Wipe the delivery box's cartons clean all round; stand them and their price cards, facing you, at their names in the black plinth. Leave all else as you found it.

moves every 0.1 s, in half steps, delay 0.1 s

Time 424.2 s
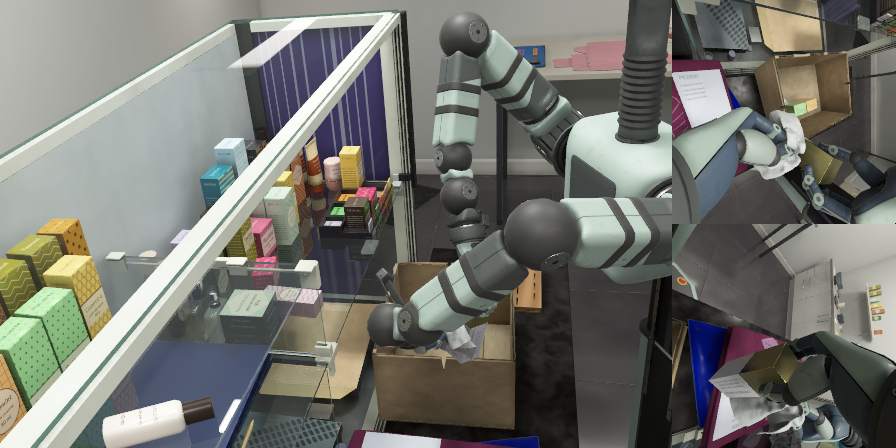C529 R544692503469594487557508418035t515513605i519560606m503561605r490550602e552584563 L529691495578512562537412470000t508462603i518460605m503455608r490462602e556619436

hold
hold
hold
hold
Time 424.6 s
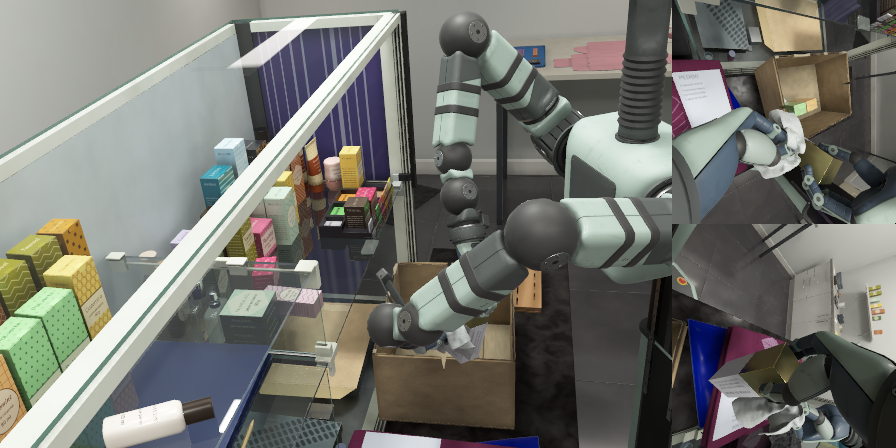C529 R544692503469594487557508418035t515513605i519560606m503561605r490550602e551584563 L529691495578512562537412470000t508462603i518460605m503455608r490462602e556619436

hold
hold
hold
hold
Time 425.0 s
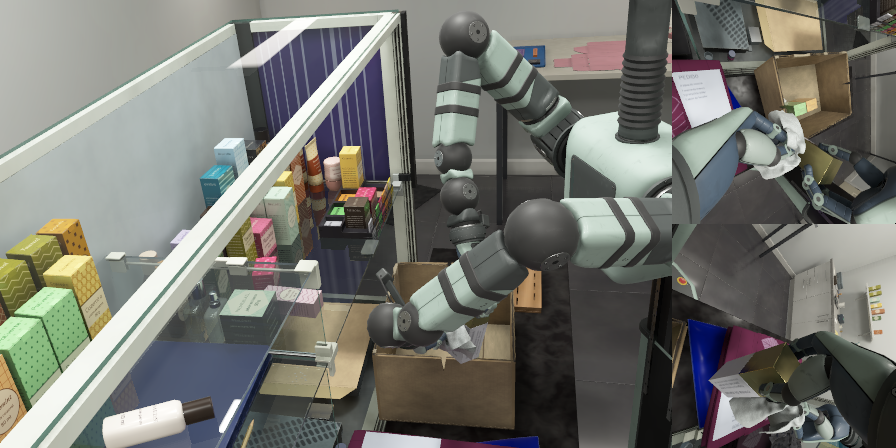C529 R544692503469594487557508418035t515513605i519560606m503561605r490550602e551584563 L529691495578512562537412470000t508462603i518460605m503455608r490462602e556619436

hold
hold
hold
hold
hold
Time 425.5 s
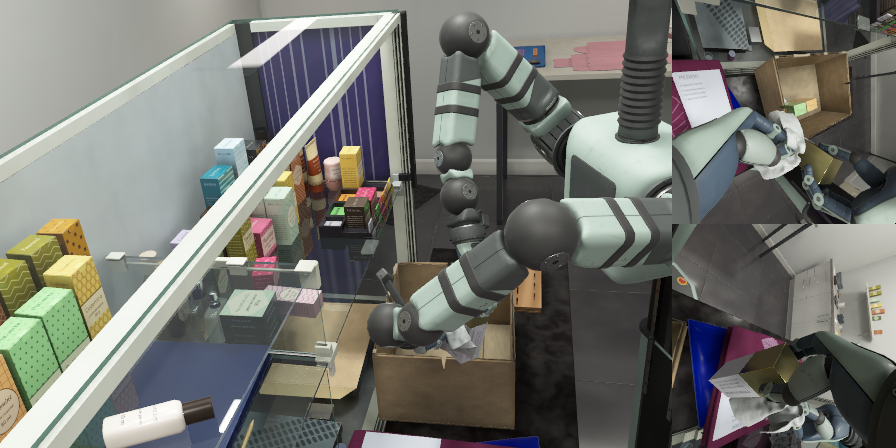C529 R544692503469594487557508418035t515513605i519560606m503561605r490550602e551584564 L529691495578512562537412470000t508462603i518460605m503455608r490462602e556619436

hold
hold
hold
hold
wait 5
